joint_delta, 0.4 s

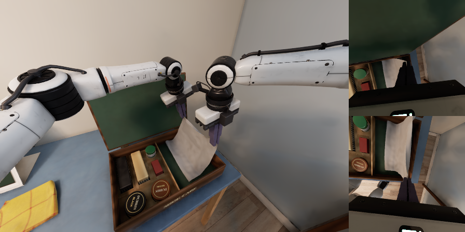R joints 118 23 -110 96 107 -86 35, 472 -115 198, 9 -14 -99, 53 -83 17, 2. L joints 102 10 -98 60 -84 70 -96, 643 8 194, 32 -19 -93, 49 -81 33, 2. Torso joints 360. Base. Head 5 35. Camera 158 8 527, 82 7 -57, 9 -100 0

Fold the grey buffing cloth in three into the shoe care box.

R446518452511439565498502 L430404489351493469446498 B500500500 E499500
